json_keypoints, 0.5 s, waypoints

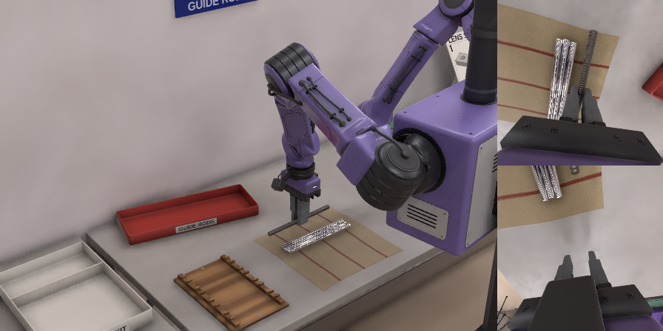R 422 -185 860, -1 0 -100, 99 -14 0, 32. L 466 38 848, 1 0 -100, 100 -9 1, 12. Base. Camera -582 1209 1815, 64 -61 -46, -70 -72 -2
{"right": {"points": [422.6, -184.8, 980.4, 396.1, -181.4, 860.5, 447.9, -188.7, 860.2]}, "left": {"points": [465.6, 38.1, 968.1, 482.1, 36.4, 848.2, 450.4, 39.3, 848.0]}, "base": [0.0, 0.0, 0.000]}

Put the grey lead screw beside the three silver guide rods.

{"right": {"points": [422.6, -184.8, 980.4, 396.2, -181.3, 860.6, 448.0, -188.6, 860.3]}, "left": {"points": [428.4, 25.5, 957.2, 441.1, 23.6, 837.1, 415.2, 27.3, 837.2]}, "base": [0.1, 0.0, 0.000]}
